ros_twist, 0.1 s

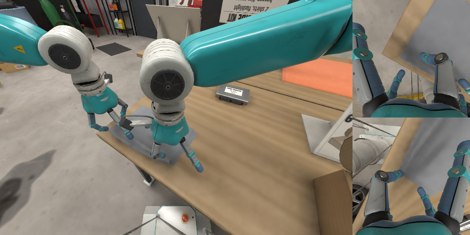R 311 15 856, 0 0 -100, 75 -66 -1, 45, tips 0 -29 123, 96 0 109, 0 29 123, -94 0 111. L 399 201 855, 0 0 -100, 76 -65 0, 45, tips 0 30 123, 96 0 108, 0 -29 123, -96 0 108. Base. Head 0 48. Camera 155 0 1149, 67 0 -74, 0 -100 0

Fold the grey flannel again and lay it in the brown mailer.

right_twist: {linear: {x: 0.094, y: -0.021, z: 0.006}, angular: {x: 0.00, y: 0.00, z: 0.72}}
right_gripper: {position: 0.045}
right_thumb: {thumb_x: 0.000, thumb_y: 0.000, thumb_z: 0.000}
right_index: {index_x: 0.000, index_y: 0.000, index_z: 0.000}
right_middle: {middle_x: 0.000, middle_y: 0.000, middle_z: 0.000}
right_ring: {ring_x: 0.000, ring_y: 0.000, ring_z: 0.000}
left_twist: {linear: {x: -0.053, y: -0.015, z: 0.002}, angular: {x: 0.00, y: -0.01, z: 0.71}}
left_gripper: {position: 0.046}
left_thumb: {thumb_x: 0.000, thumb_y: 0.000, thumb_z: 0.000}
left_index: {index_x: 0.000, index_y: 0.000, index_z: 0.000}
left_middle: {middle_x: 0.000, middle_y: 0.000, middle_z: 0.000}
left_ring: {ring_x: 0.000, ring_y: 0.000, ring_z: 0.000}
cmd_vel: {linear: {x: 0.000, y: 0.000}, angular: {z: 0.00}}
head: {pan: 0.00, tilt: 0.00}
